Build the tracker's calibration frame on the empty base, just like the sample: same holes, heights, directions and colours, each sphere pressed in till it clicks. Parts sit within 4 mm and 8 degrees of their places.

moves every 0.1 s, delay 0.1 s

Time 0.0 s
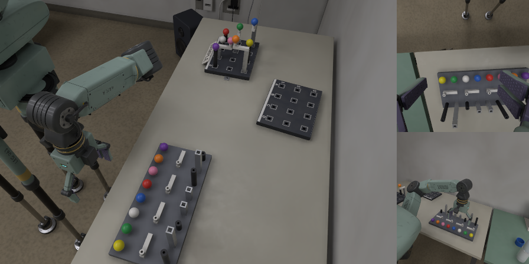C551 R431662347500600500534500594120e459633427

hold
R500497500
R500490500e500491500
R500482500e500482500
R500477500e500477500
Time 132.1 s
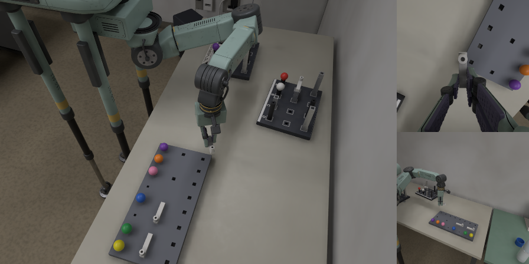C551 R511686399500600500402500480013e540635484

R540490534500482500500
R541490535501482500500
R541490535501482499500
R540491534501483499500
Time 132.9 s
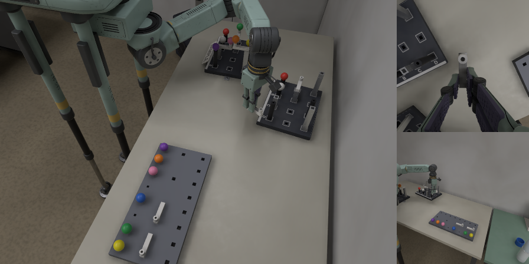C551 R544677427499600500424499435013e531634516

R540496534501482499500
R541499534500483500500e493504513
R538503532500484500500e495506511
R531510527501486499500
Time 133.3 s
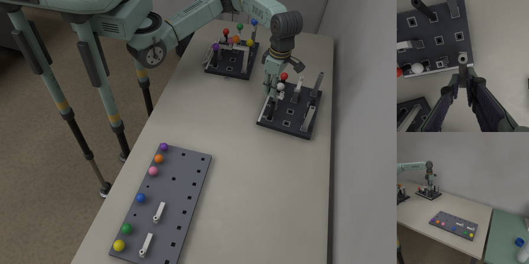C551 R564675444499600500447499415013e526634524

R523516520501490499500
R513520511500494499500
R505520503
R501513500
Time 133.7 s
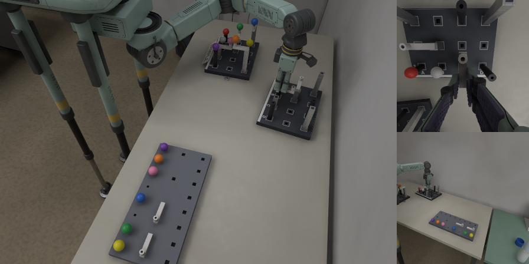C551 R574681452500600500461500408013e525637527

hold
hold
hold
R499502500
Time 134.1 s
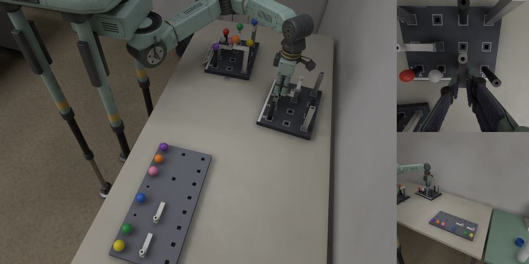C551 R574685453500600500461500408013e525639527

R499505500
R499507500
R500507500
R500507500
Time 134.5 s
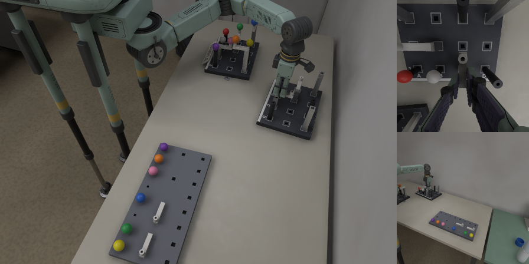C551 R574687453500600500461500408013e525639528

R500507500
R500508500
R500508500
R500505500
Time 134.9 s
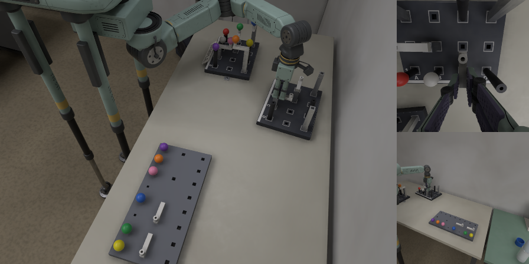C551 R574690452500600500461500408013e525641528

R500502500
hold
hold
R500501500500500500515
hold
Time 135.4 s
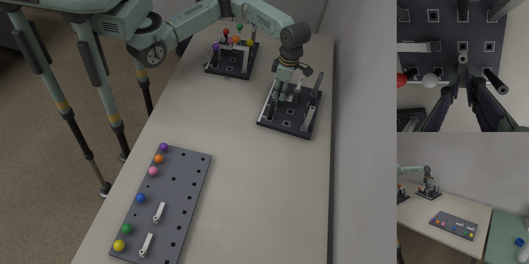C551 R574691453500600500461500408013e525641528

R500500500
hold
hold
hold
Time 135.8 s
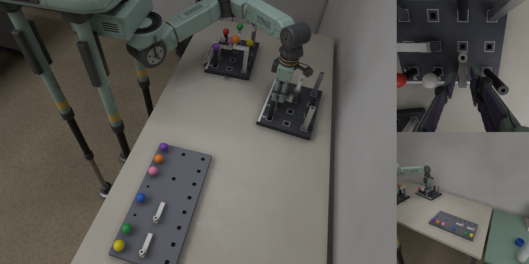C551 R574691453500600500461500408028e525642528

R500495499
R499485499
R494478493500502500500
R485475485500505500500
R476479474500508500516
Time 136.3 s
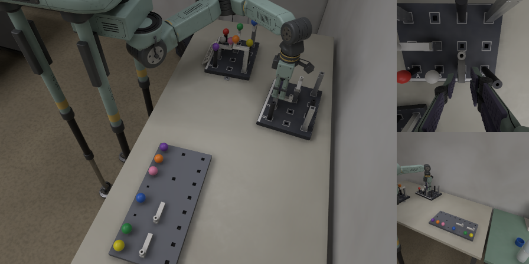C551 R573686451500600500460500408028e525639527

R468486466500511500500
R463493461500512500500
R462498460500512501500e513498477
R460501458500513501500e514499474
